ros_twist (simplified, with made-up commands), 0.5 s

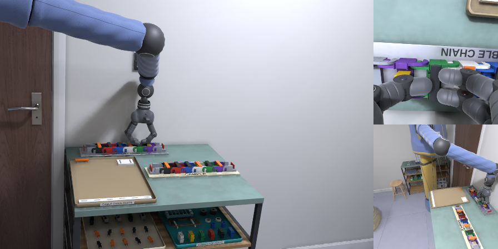R 876 -259 43, -2 4 -100, -77 64 4, 7, tips 0 -16 159, 15 13 160, -15 13 160. Base. Camera -617 -1372 717, 83 48 -29, 52 -85 10

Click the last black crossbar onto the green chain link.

twist: {linear: {x: -0.003, y: 0.000, z: -0.013}, angular: {x: -0.01, y: 0.00, z: 0.00}}
gripper: {position: 0.000}
thumb: {thumb_x: 0.000, thumb_y: 0.000, thumb_z: 0.000}
index: {index_x: 0.000, index_y: 0.000, index_z: 0.000}
middle: {middle_x: 0.000, middle_y: 0.000, middle_z: 0.000}
cmd_vel: {linear: {x: 0.000, y: 0.000}, angular: {z: 0.002}}
